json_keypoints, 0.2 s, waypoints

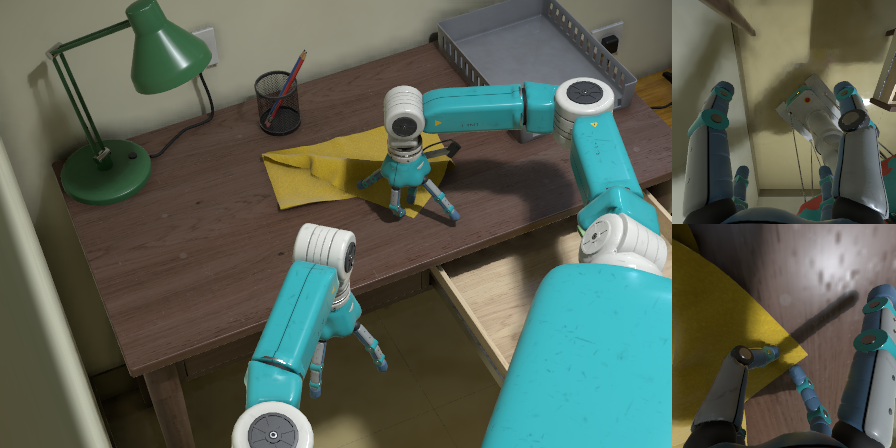R 459 -496 773, -1 0 -100, 14 99 0, 19, tips 0 -15 123, 96 0 109, 0 17 123, -92 0 112. L 415 -55 904, 0 0 -100, 0 -100 0, 126, tips 0 73 123, 73 0 123, 0 -73 123, -73 0 123. Camera -19 838 2197, 29 -63 -72, -93 -37 -6
{"right": {"points": [459.8, -496.4, 892.7, 456.3, -515.8, 772.8, 461.9, -477.1, 772.7], "thumb": [0.0, -15.2, 123.1], "index": [96.1, 0.0, 108.5], "middle": [0.0, 17.2, 123.0], "ring": [-92.3, 0.0, 112.0]}, "left": {"points": [415.4, -55.4, 1024.2, 415.2, -128.4, 904.2, 415.1, 17.7, 904.3], "thumb": [0.0, 72.7, 123.1], "index": [72.8, 0.0, 123.1], "middle": [0.0, -72.8, 123.1], "ring": [-72.8, 0.0, 123.1]}}

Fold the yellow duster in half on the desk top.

{"right": {"points": [459.3, -499.0, 890.3, 456.3, -514.4, 770.3, 460.5, -483.6, 770.3], "thumb": [0.0, -10.3, 123.0], "index": [96.2, 0.0, 108.8], "middle": [0.0, 12.2, 123.0], "ring": [-96.2, 0.0, 108.1]}, "left": {"points": [415.7, -55.5, 1024.0, 415.5, -128.5, 904.0, 415.4, 17.6, 904.1]}}
